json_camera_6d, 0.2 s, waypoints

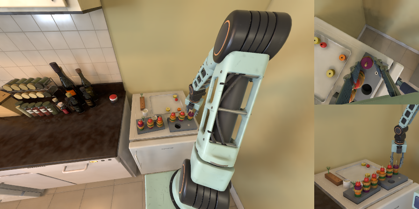R 260 60 791, 17 52 84, 78 45 -44, 48. Base. Camera 718, 0 -70 -72
{"arm": {"position": [0.260, 0.060, 0.791], "rotation": [0.602, -0.728, 0.328, 0.780, 0.447, -0.438], "gripper": 0.048}, "base": [0.000, 0.000, 0.000]}

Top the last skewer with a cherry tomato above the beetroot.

{"arm": {"position": [0.260, 0.042, 0.770], "rotation": [0.602, -0.728, 0.328, 0.780, 0.448, -0.438], "gripper": 0.048}, "base": [0.000, 0.000, 0.000]}
